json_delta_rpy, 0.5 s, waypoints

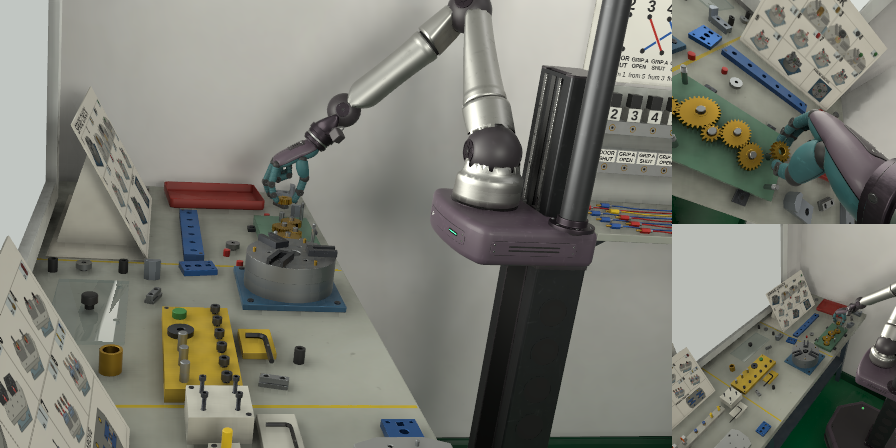R 425 -260 80, 0 1 -100, 100 -7 0, 27, tips 15 26 124, 23 68 125, 7 68 125, -10 43 56, -22 42 51. Base. Camera 830 1627 631, -26 -92 -30, -97 23 11

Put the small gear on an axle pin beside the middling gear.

{"arm": {"position": {"x": -0.2, "y": -2.2, "z": -13.2}, "rotation": {"roll": -0.2, "pitch": 0.0, "yaw": 0.0}, "grip": 0.13, "thumb": {"thumb_x": 1.5, "thumb_y": 13.2, "thumb_z": -3.5}, "index": {"index_x": -1.1, "index_y": -7.7, "index_z": -2.0}, "middle": {"middle_x": -0.1, "middle_y": -5.2, "middle_z": -1.5}, "ring": {"ring_x": -0.5, "ring_y": -0.5, "ring_z": 0.3}, "little": {"little_x": 0.6, "little_y": -0.8, "little_z": -0.1}}}
